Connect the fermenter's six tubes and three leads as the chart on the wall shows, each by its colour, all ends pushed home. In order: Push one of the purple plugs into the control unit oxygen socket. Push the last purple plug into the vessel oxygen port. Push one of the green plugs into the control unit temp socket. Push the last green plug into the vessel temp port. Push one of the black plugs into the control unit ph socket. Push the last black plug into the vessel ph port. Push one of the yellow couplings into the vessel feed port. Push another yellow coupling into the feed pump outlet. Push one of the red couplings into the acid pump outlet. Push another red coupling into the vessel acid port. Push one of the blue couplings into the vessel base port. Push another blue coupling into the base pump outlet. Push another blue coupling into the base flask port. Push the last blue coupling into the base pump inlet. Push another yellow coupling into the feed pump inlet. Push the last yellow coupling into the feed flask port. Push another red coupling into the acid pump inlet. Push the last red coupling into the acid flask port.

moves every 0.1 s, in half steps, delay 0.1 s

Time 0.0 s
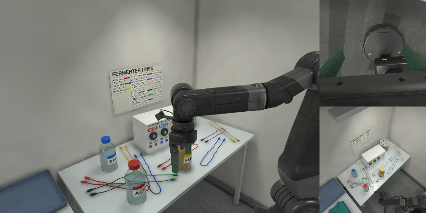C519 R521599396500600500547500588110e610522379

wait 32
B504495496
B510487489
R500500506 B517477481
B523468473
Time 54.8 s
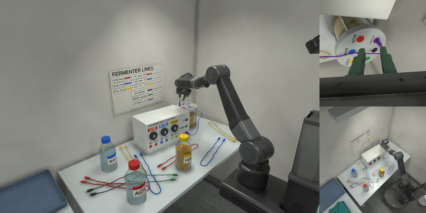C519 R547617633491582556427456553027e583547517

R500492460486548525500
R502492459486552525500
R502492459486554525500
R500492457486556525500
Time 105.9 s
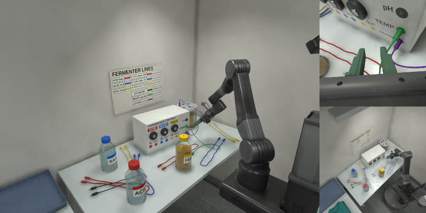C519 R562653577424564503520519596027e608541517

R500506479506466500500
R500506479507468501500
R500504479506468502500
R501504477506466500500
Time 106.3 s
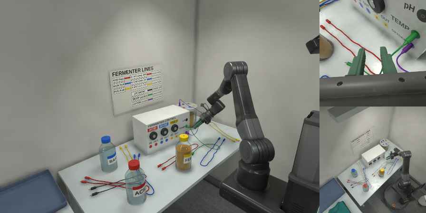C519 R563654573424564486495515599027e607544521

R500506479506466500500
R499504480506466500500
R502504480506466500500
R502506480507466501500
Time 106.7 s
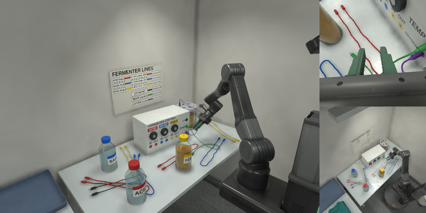C519 R563656569430565470469511594027e605547525

R504506480507466501500
R504506480506466500500
R503508479504466501500
R503512481504466501500
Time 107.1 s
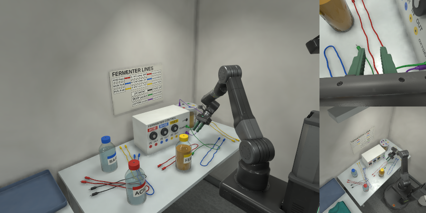C519 R564658565440566455445506583027e601550527

R503520481507466501500
R502526483507466501500
R505532486506466500500
R506536484506468500500
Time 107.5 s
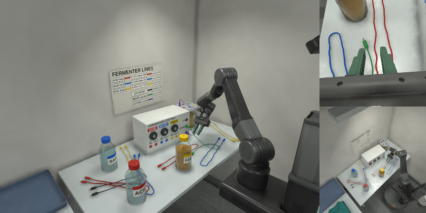C519 R565664562453568444425503566027e596555531

R505532486506470500500
R503528487506474500500
R501520490504482501500
R502512494503490500500
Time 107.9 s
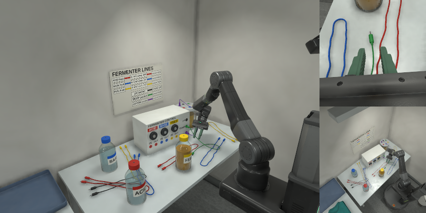C519 R565670560464570439414500551027e592559534

hold
hold
R500498497500500500500
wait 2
R497504495
R495510488500502500500
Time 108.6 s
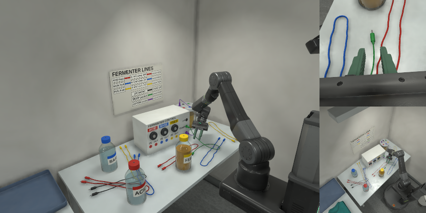C519 R565671560465571438413500549027e592559534

R492520479500504500500
R487528472500506500500
R482534466500506500500
R482538460500508500500
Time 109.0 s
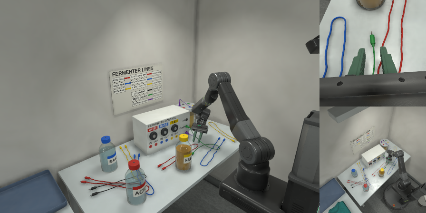C519 R563676555463570439415500552027e590560534

R483540461500508500500
R485540466501506498500
R484534470503506500500
R487526475502504501500
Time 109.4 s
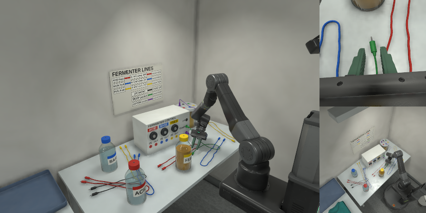C519 R559685547460571441417500556027e586562535

R492518482500502500500
R494512489
R495506493
R497504497
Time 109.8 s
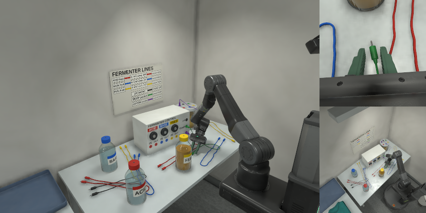C519 R557689544459571442418500558027e585564536

hold
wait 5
R498500499
hold
hold
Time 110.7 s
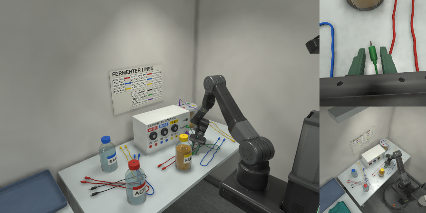C519 R557690544459571442418500558027e584565536

hold
R501500498500500500473
hold
hold
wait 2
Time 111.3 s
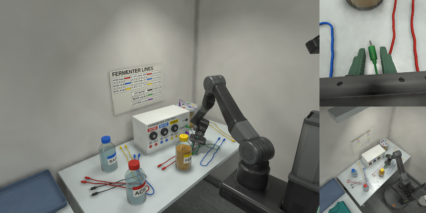C519 R557690544459571442418500558012e584565536

hold
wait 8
R501494498
R501490498
R501486498
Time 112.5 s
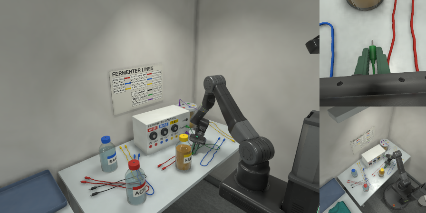C519 R557689544459571442418500558012e585564536

R503480497
R503470497
R504464498503500500500
R507456498506498500500
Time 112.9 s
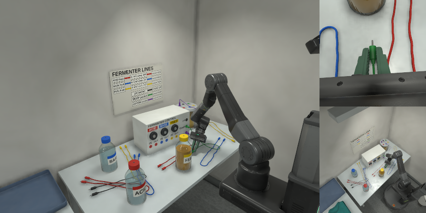C519 R558683544459571443418500558012e586559532

R508448497507498498500
R508444497508496497500
R510442495508496497500
R510440498511496496500
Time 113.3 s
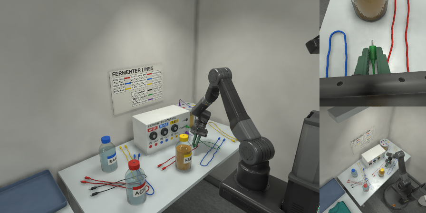C519 R560671544462575446417498556012e589549523

R511440502511496496500
R513444509511496496500
R515448516514496496500
R517452526515494495500
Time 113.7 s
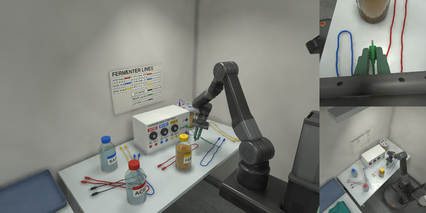C519 R562659546466581453415495553012e593541513

R519456533515494495500
R520462541517494496500
R520466547518494495500
R519468548518494495500
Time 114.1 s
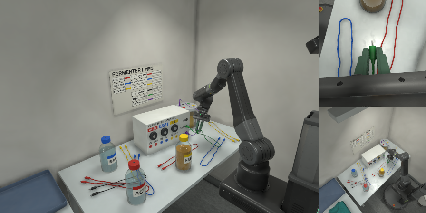C519 R567650556471588462413492548012e596537508

R520468550518494495500
R524466548518494495500
R526466547518494495500
R521464548519494493500
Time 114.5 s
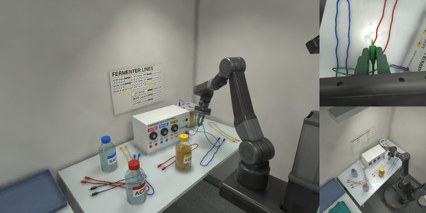C519 R572643567476593473410489542012e598536507

R519464548519494493500
R520464550520494496500
R524464551520494496500
R526464549518494495500
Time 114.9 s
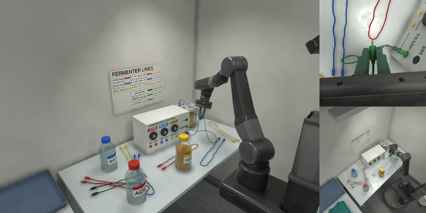C519 R576636579481597486408487536012e600535505

R521462548518494495500
R518466543518494495500
R518470537517496496500
R516474533514496496500
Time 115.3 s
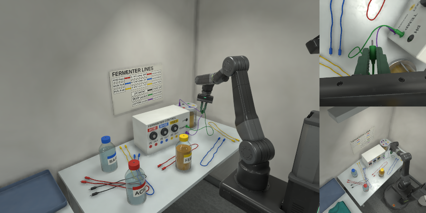C519 R581628589485599498406486531012e601534505

R512480526511496496500
R507486517
R506490508504500498500
hold
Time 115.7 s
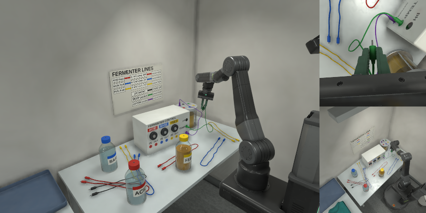C519 R583625594487599503405486528012e602535505

hold
hold
R500498497
hold
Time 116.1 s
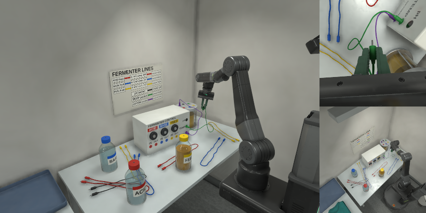C519 R583625594487599504405486528012e602534505

hold
hold
hold
hold
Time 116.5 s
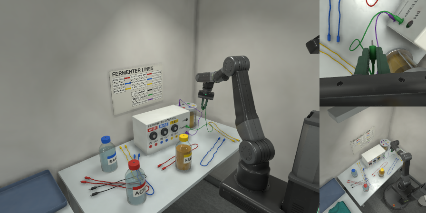C519 R583625594487599504405486528012e602534505

hold
hold
hold
hold
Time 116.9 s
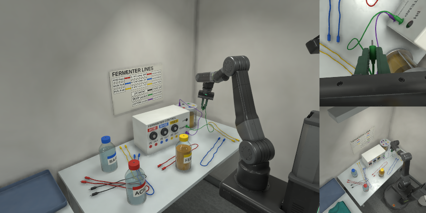C519 R583625594487599504405486528012e602534505

hold
hold
hold
R502498501
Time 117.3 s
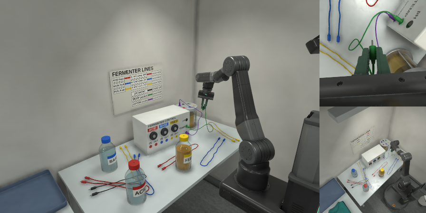C519 R583625594487599504405486528012e602534505

R503496508503498500500
R504494520507498498500
R505492531510498498500
R507490543511496496500
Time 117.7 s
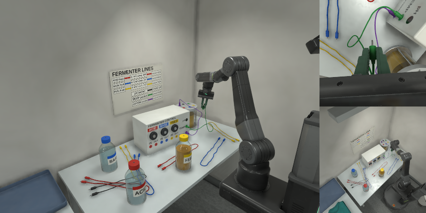C519 R584624599488599507405486526012e601535507

R509490553514496496500
R509492559514496496500
R511490563517494496500
R511488566518494495500
